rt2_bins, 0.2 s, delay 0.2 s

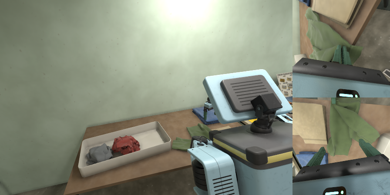R 568 -116 279, 0 0 -100, -29 96 0, 107. L 407 -170 35, 72 0 -69, -69 -15 -71, 5. Base. Camera -302 510 906, 91 -13 -40, -18 -98 -9

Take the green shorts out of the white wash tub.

0 128 128 128 128 128 128 6 128 127 128 128 128 128 209 128 128 128
